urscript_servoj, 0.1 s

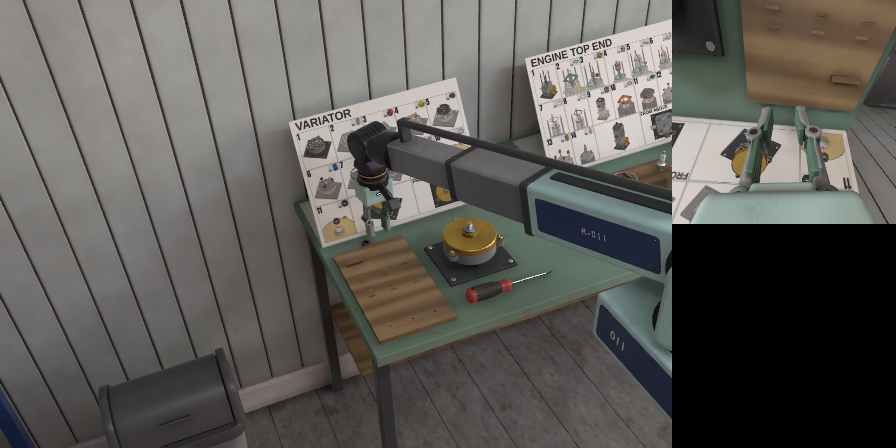R joints 72 78 161 161 0 -79 10, 283 -728 47, -1 1 -100, 99 13 -1, 28. Torso joints 673. Base. Camera 714 546 1120, -20 -76 -62, -94 33 -11
servoj([1.2594, 1.3697, 0.161, 0.161, -0.0060, -1.3770, 0.1778])
rq_move(181)
set_torso([0.673])
set_base([0.000, 0.000, 0.0000])

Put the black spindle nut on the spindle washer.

servoj([1.2353, 1.3524, 0.176, 0.176, -0.0016, -1.3523, 0.2796])
